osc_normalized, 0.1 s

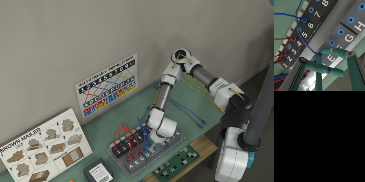R 420 -157 87, 35 -17 -92, -82 42 -39, 35, tips 0 54 154, 9 4 199, -9 3 199. Base. Camera 153 752 1565, 23 -63 -74, -95 -32 -2

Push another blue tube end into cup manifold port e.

[-0.002, 0.000, -0.007, 0.000, 0.000, 0.000, 0.62, 0.000, 0.000, 0.000, 0.019, 0.004, 0.012, -0.022, 0.014, 0.016, 0.000, 0.000, 0.000]
